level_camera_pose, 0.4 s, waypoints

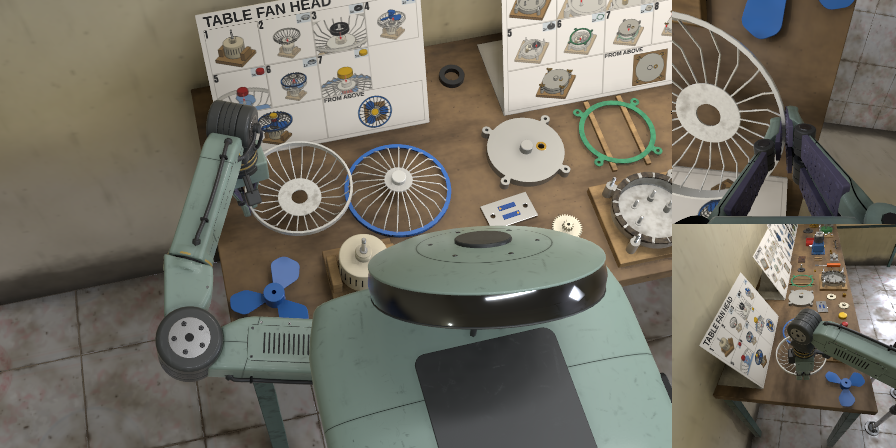R -184 1399 817, 0 100 0, -94 0 -34, 2. Base. Camera 1488, -1 88 48, 100 2 0
R454850454500600500406500466002 B500500500

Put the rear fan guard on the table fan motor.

R458829452500600500400500502000
